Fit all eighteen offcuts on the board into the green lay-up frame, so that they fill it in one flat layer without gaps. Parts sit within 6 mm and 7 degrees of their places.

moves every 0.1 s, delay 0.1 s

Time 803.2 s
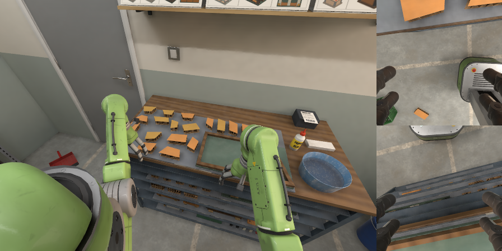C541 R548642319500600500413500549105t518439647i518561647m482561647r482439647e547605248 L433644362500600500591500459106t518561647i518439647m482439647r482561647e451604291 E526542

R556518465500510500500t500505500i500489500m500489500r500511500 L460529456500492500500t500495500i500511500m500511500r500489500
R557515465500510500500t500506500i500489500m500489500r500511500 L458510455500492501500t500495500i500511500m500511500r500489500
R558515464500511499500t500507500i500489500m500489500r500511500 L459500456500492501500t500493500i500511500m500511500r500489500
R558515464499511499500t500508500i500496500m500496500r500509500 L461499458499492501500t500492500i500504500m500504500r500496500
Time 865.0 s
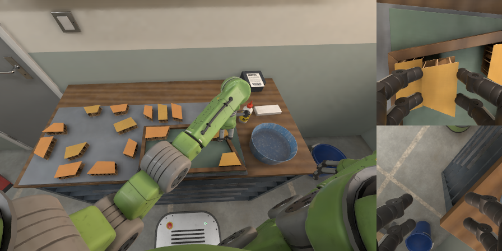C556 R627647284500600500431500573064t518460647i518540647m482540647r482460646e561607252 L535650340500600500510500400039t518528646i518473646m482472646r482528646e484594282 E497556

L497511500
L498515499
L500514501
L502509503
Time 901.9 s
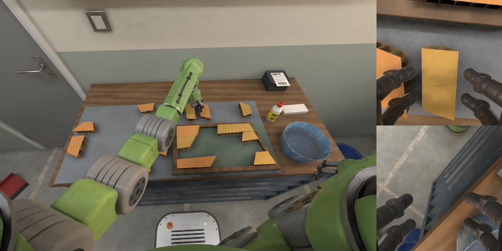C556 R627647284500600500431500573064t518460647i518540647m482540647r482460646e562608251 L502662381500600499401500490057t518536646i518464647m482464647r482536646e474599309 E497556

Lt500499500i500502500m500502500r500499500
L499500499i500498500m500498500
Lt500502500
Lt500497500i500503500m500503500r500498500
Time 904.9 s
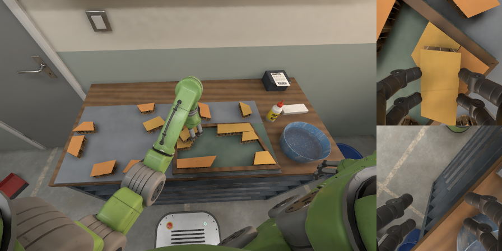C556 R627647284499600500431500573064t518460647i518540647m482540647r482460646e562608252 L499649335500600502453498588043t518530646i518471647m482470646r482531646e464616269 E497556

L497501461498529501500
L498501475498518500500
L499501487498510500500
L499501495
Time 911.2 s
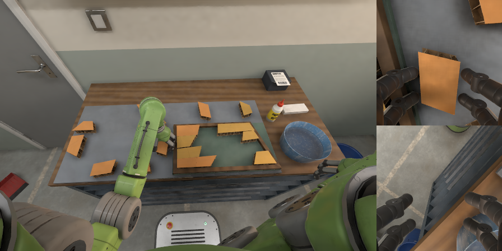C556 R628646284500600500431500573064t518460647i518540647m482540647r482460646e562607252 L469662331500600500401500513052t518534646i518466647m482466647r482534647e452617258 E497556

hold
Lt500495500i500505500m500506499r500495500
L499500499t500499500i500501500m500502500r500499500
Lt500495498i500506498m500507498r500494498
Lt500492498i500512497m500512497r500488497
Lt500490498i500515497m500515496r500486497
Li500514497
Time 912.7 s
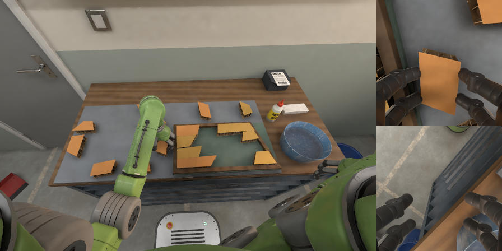C556 R628646284500600500431500573064t518460647i518540647m482540647r482460646e562607252 L469660331500600501401500513044t518530647i518470646m482471647r482529646e452616258 E497556

L505471499499503500500
L512482500499506500500
L525491502500512500500
L537497503500517500500
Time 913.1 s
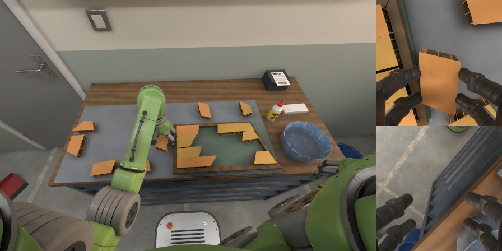C556 R628646284500600500431500573064t518460647i518540647m482540647r482460646e562607252 L472649331500600500401500517044t518530647i518470646m482471647r482529646e453609260 E497556

L548499504500522500500
L556500505500526499500
L560500506500528499500
L561499505500529499500
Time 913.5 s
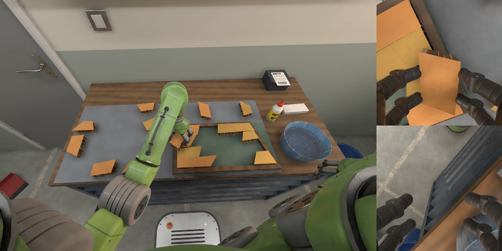C556 R628646284500600500431500573064t518460647i518540647m482540647r482460646e562607252 L494649333499600500413500550044t518530647i518470646m482471647r482529646e463607269 E497556

L561499505500529499500
L561499505501529499500
L562499505501529499500
L561499505501529498500
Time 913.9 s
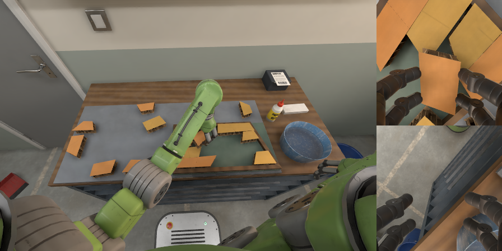C556 R627646284500600500431500573064t518460647i518540647m482540647r482460646e562607252 L520649336498600499442500581044t518530647i518470646m482471647r482529646e477605278 E497556

L559499505501528498500
L555499505501526498500
L546499504501522499500
L534499503501516499500
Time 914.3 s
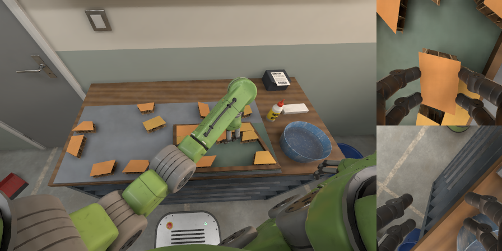C556 R627646284500600500431500573064t518460647i518540647m482540647r482460646e561607252 L541649337499600499473501596044t518530647i518470646m482471647r482529646e489601284 E497556

L520499502501510498500
L509499501501505498500
L502499500
hold
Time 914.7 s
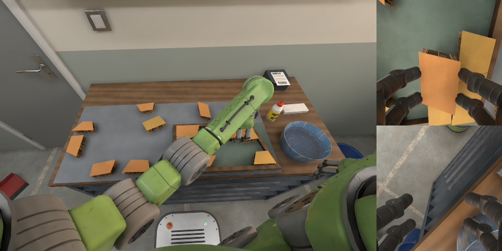C556 R627646284500600500431500573064t518460647i518540647m482540647r482460646e561607252 L552648339499600499490501599044t518530647i518470646m482471647r482529646e496597287 E497556

hold
hold
L499502499
L498506499
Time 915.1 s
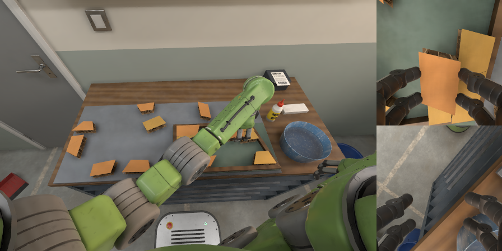C556 R627646284500600500431500573064t518460647i518540647m482540647r482460646e561607252 L552648339500600500490500599044t518530647i518470646m482471647r482529646e496597286 E497556

L498512499
L499515499
L501514501
L504509503
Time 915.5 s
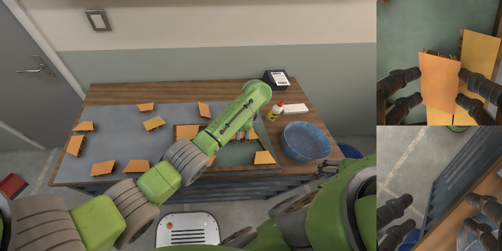C556 R627646284500600500431500573064t518460647i518540647m482540647r482460646e561607252 L552654339500600500490500599044t518530647i518470646m482471646r482529646e496600287 E497556

L504505503
L503502501
L502500499
Lt500493498i500510498m500510498r500490498
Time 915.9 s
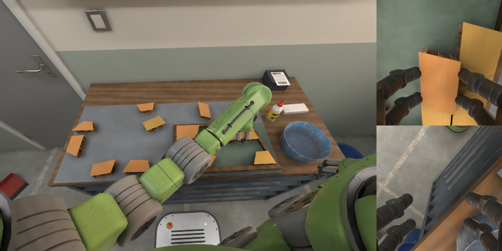C556 R627646284500600500431500573064t518460647i518540647m482540647r482460646e561607252 L554656340500600500490500599044t518530647i518470646m482471646r482529646e498599287 E497556

L500500499t500498499i500503499m500503499r500496499
Lt500501500i500499500m500499500r500501500
Lt500501500i500499500m500499500
Lt500502500i500499500m500499500r500502500
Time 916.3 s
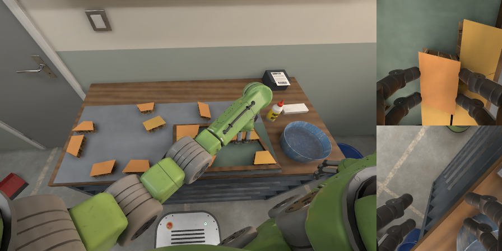C556 R627646284500600500431500573064t518460647i518540647m482540647r482460646e561607252 L555656340500600500490500599047t518531647i518468646m482469647r482530646e498599288 E497556

Lt500503500i500498500m500498500r500503500
Lt500504500i500495500m500495500r500506500
Li500496500r500507500
Lr500507501
hold
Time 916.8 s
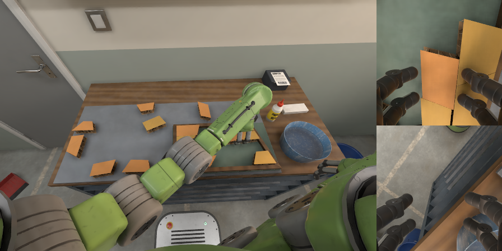C556 R627646284500600500431500573064t518460647i518540647m482540647r482460646e561607252 L554656340500600500490500599054t518535646i518465646m482465647r482534646e498599288 E497556

Lr500504501
hold
L499500499
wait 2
R498499502t500502500i500497500m500497500r500503500 L499494499
R496499506500498500500t500506499i500491499m500491499r500509499 L499487499
R490499515500496500500t500502500i500497500m500497500r500503500 L499478499r500499500
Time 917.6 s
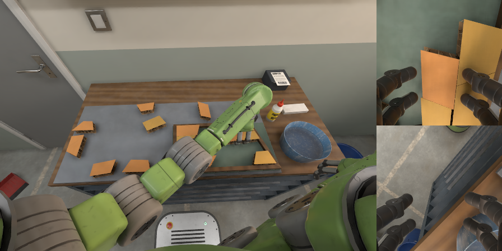C556 R627646285500600500431500573063t518460647i518539647m482539647r482460646e561607252 L554656340500600500490500599055t518536646i518464646m482464647r482538647e498599288 E497556

R484499526500493500500i500502500m500502500r500498500 L496474499
R478499539500490500500t500498500 L488480498500499500500r500498500
R474499548501487500500 L478491497500498500500
R471498554501486500500e505508520 L464498495500495500500r500499500e491504497
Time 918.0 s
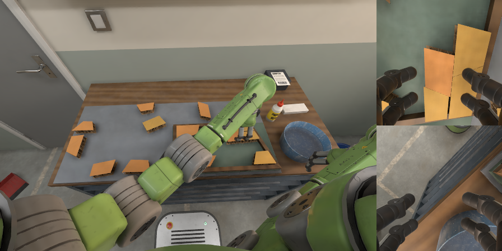C556 R621646295499600499425500566059t518462647i518537646m482537646r482462646e561607254 L553647340500600500489500599056t518536646i518464646m482464647r482537647e497596287 E497556

R469499556501486500500e505507524 L452499494500494500500
R469498558501485500500e503502515 L442500493500492500500e464524485
R469499557501485500500e504497529 L437500491499492500500e462523484
R470498557501485500500 L435500492499491501500
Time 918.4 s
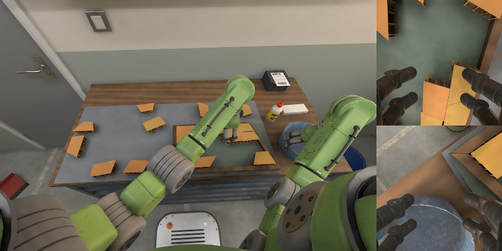C556 R608647322500600499411500546061t518462646i518538646m482538646r482461646e563608267 L531647338501600501479499598056t518536646i518464646m482464647r482537647e480606280 E497556

R470497557502485500500 L435500492499491501500
R470499557502485500500 L435501492499491501500
R470499557502486500500 L435500492499491501500
R470498557502486500500 L434500493499491501500
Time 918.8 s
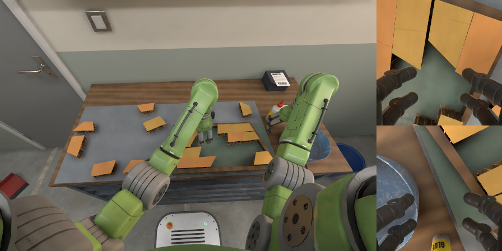C556 R596647346500600499404500526061t518462646i518538646m482538646r482461646e564607283 L505647335501600501467499594056t518536646i518464646m482464647r482537647e465610270 E497556

R470498557502485500500 L434500493499492501500e472496480
R470498556502485500500 L435500492499492501500e476496481
R472498553502486500500 L435500492499491502500
R476500544502489500500 L435501492499491501500
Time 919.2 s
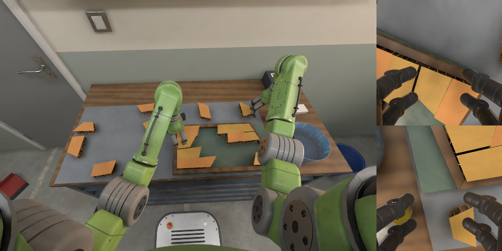C556 R586648367500600499400500508061t518462646i518538646m482538646r482461646e563604297 L482647333501600501457500590056t518536646i518464646m482464647r482537647e456609263 E497556

R482503534502491500500 L434499492499491501500
R489513521502494500500e496489514 L435500491499491501500e491500494
R495520510 L435500491500491501500e488503493
R498519503e499504500 L435500491500491501500e488505496
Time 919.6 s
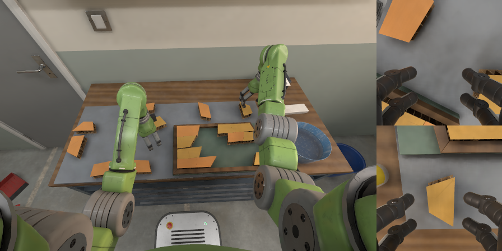C556 R578652383500600498400500494061t518462646i518538646m482538646r482461646e561598309 L452648330501600500444501583056t518536646i518464646m482464647r482537647e448610256 E497556

R500513500e500507498 L435501489500491501500
R501504500e501504500 L436499487500491501500e493502501
R500502498e501503501 L436500483500491501500e488502499
L438499478500492501500
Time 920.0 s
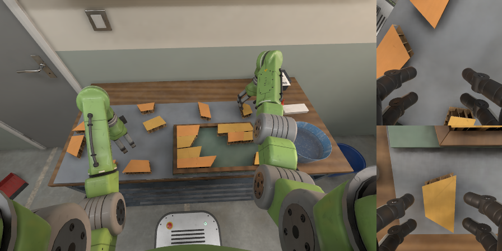C556 R578655384500600500400500494061t518462646i518538646m482538646r482461646e561598309 L425646326501600500434501575056t518536646i518464646m482464647r482537647e443610255 E497556

L440500473500492501500
L442500468500491502500
L444499465500491502500
L448500461499491501500
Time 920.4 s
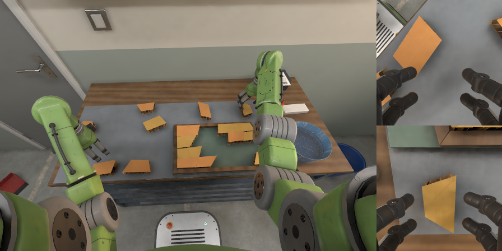C556 R578655384500600500400500494061t518462646i518538646m482538646r482461646e561599308 L400646315501600501425500567056t518536646i518464646m482464647r482537647e439611253 E497556

L451500457499491501500
L454500453499491501500
L457500450500491501500
L462500448500492501500
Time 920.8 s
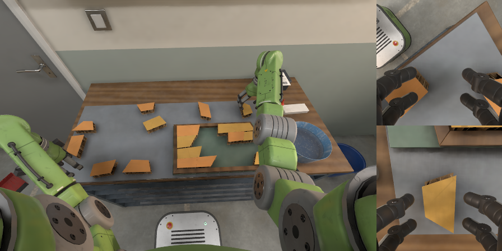C556 R578655384500600500400500494061t518462646i518538646m482538646r482461646e561599308 L380646297501600500417500556056t518536647i518464646m482464647r482537647e435611250 E497556

L466500449499492501500
L472499457499493501500
L479500466499495501500
L487500479499497501500
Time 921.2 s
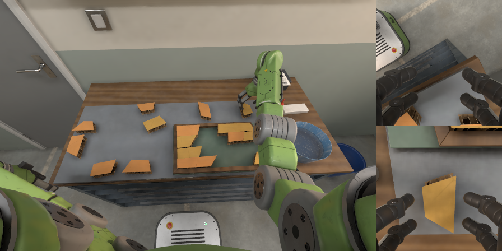C556 R578655384500600500400500494061t518462646i518538646m482538646r482461646e561599309 L367646278500600501412500547056t518536646i518464646m482464647r482537647e432612247 E497556

L494500489
L498499496500499500500
hold
hold
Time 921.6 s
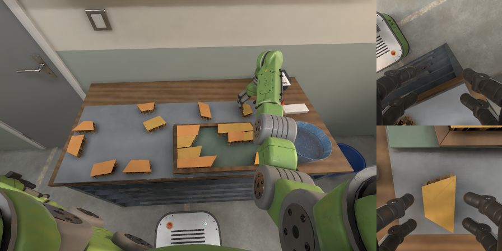C556 R578655384500600500400500494061t518462646i518538646m482538646r482461646e561599309 L365646274500600500411500546056t518536646i518464646m482464647r482537647e431612247 E497556

hold
hold
hold
R500499498 L501500499
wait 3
R500503499
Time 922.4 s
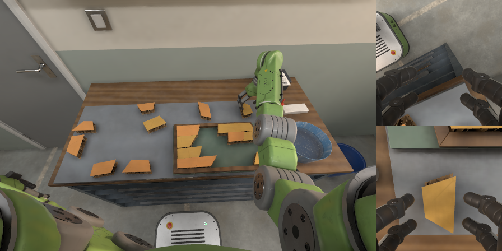C556 R578655384500600500400500494061t518462646i518538646m482538646r482461646e561599308 L365646274500600500411500545056t518536647i518464646m482464647r482537647e431612247 E497556

R500508499
R500513498
R501515498t500503500i500497500m500497500r500503500
R501513499t500502500
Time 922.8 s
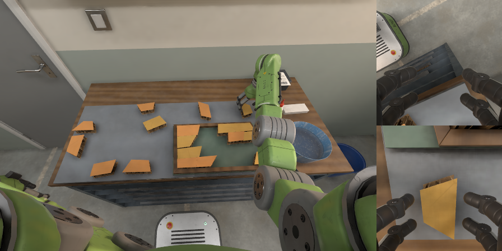C556 R578659383500600500400500494061t518462646i518538646m482538646r482461646e561600308 L365646274500600500411500545056t518536646i518464646m482464647r482537647e431612247 E497556

R500508499t500506499i500491499m500491499r500509499
R500503499t500501500i500499500m500499500r500500501
Rt500504500i500495500m500495500r500505500
Rt500499501i500502501m500502501r500499501
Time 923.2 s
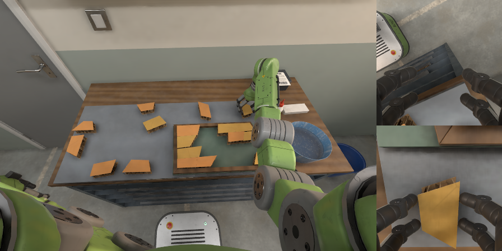C556 R578662384500600500400500494050t518467646i518532646m482532646r482467647e561602308 L365646274500600500411500545056t518536647i518464646m482464647r482537647e431612247 E497556

Rt500502500i500498500m500498500r500503500
Rt500505500i500495500m500495500r500505500
Rt500505500i500495500m500495500
Rt500499500i500500501m500495500r500505500
Rt500503499i500495499m500496499r500504499
Rt500507499i500489498m500491498r500509498
Rt500511498i500485496m500486496r500514496
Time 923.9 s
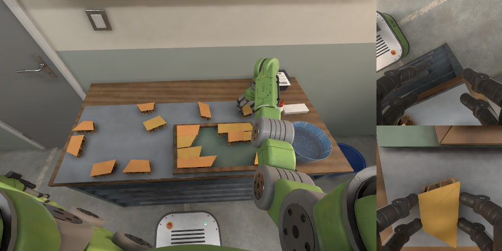C556 R578662384500600500400500494046t518469646i518531647m482530647r482470647e561602308 L365646274500600500411500545056t518536646i518464646m482464647r482537647e431612247 E497556

Rt500510498
Rm500487497
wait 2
R500498499e500497501 L500498498e501498500
R500494499e500493501 L500494498e501494500
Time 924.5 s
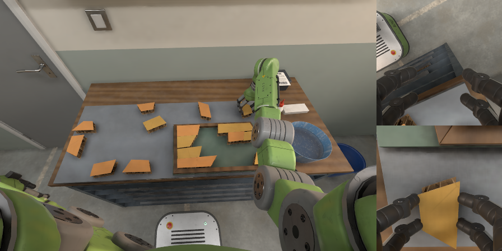C556 R578662384500600500400500494045t518469647i518530647m482529646r482470646e561602308 L365646274500600500411500545056t518536647i518464646m482464647r482537647e431611247 E497556

R500491499e500490501 L501491499e500491500
R500492499e500492501 L501493499e501493500
Re500496500
hold
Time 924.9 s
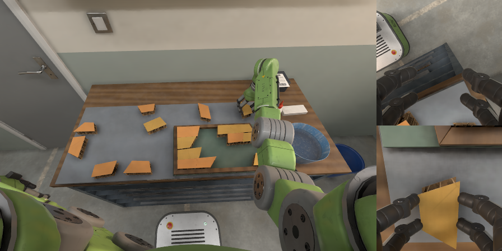C556 R578663384500600500400500494045t518469647i518530647m482529646r482470646e561602308 L365647274500600500411500545056t518536646i518464646m482464647r482537647e431612247 E497556

hold
R501498499
R501493498
R500486498
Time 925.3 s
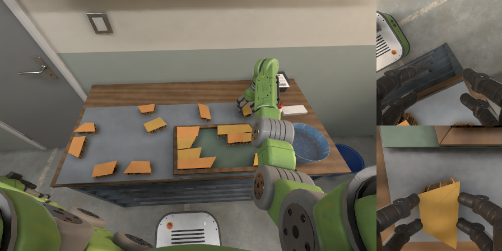C556 R578662383500600500400500494045t518469647i518530647m482529646r482470646e561602308 L365647274500600500411500545056t518536646i518464646m482464647r482537647e431612247 E497556

R500477498500499500500
R498472497500498500500
R494479489500494500500
R488491480499488500500
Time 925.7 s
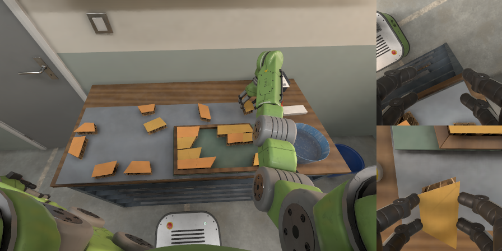C556 R577653383500600501400500492045t518469647i518530647m482529646r482470646e561599308 L365647274500600500411500545056t518536646i518464646m482464647r482537647e431612247 E497556

R480499467499479500500
R472500456500472500500
R467500447500467500500
R465500443499464500500
